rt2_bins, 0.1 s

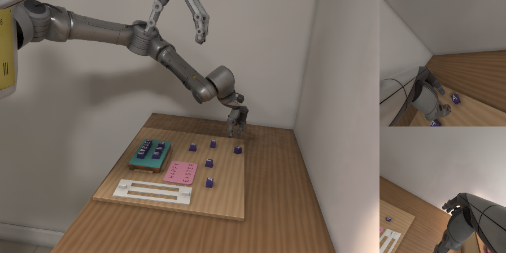R 630 6 1322, 0 0 -100, 100 0 0, 104, tips 9 -10 133, 25 112 135, 7 113 135, -11 113 131. L 731 515 932, -2 -1 -100, -45 -89 1, 15, tips 15 -29 134, 16 -72 135, 7 -47 80, -11 -43 71. Base. Camera 901 -885 1431, -22 92 -33, 96 27 9

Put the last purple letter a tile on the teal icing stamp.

0 128 128 128 128 128 128 0 128 128 128 128 128 128 128 128 128 128 128 128 131 130 121 128 128 123 221 128 128 128 128 128 128 128 128 128 128 128 128 128 128 128
